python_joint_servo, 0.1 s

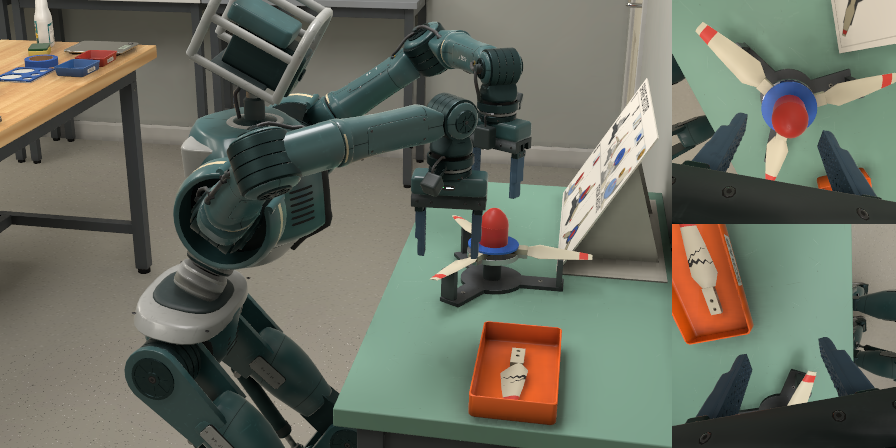R joints 144 47 -124 103 -55 91 132, 413 -242 159, 0 1 -100, -100 -6 0, 70. L joints 126 10 -103 75 -54 94 123, 457 10 176, 0 0 -100, 87 -49 0, 73. Torso joints 258. Base. Camera 613 -1713 791, -23 90 -37, 97 24 -1
right.servo_j([2.510, 0.818, -2.170, 1.793, -0.958, 1.596, 2.302])
right.gripper.move(0.070)
left.servo_j([2.205, 0.183, -1.806, 1.315, -0.944, 1.635, 2.143])
left.gripper.move(0.073)
torso.move(0.258)
base.move(0.000, 0.000, 0.000)

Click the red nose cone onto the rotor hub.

right.servo_j([2.509, 0.819, -2.170, 1.795, -0.960, 1.594, 2.303])
left.servo_j([2.258, 0.327, -1.826, 1.435, -0.929, 1.654, 2.114])
left.gripper.move(0.080)
torso.move(0.259)
